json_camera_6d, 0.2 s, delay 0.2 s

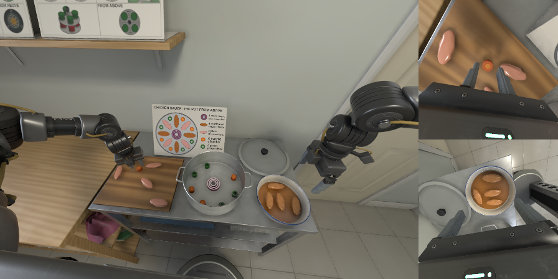R 358 126 500, 0 72 70, -12 69 -71, 110. L -376 130 724, -7 58 81, 93 -25 26, 39. Base. Camera 665, 0 -72 -70
{"right": {"position": [0.358, 0.126, 0.500], "rotation": [0.993, 0.083, -0.085, -0.119, 0.691, -0.713], "gripper": 0.110}, "left": {"position": [-0.376, 0.130, 0.724], "rotation": [-0.359, -0.776, 0.519, 0.931, -0.254, 0.264], "gripper": 0.039}, "base": [0.000, 0.000, 0.000]}

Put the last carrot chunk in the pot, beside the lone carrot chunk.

{"right": {"position": [0.362, 0.141, 0.513], "rotation": [0.956, 0.204, -0.211, -0.293, 0.666, -0.686], "gripper": 0.070}, "left": {"position": [-0.377, 0.146, 0.740], "rotation": [-0.359, -0.776, 0.519, 0.930, -0.254, 0.264], "gripper": 0.039}, "base": [0.000, 0.000, 0.000]}
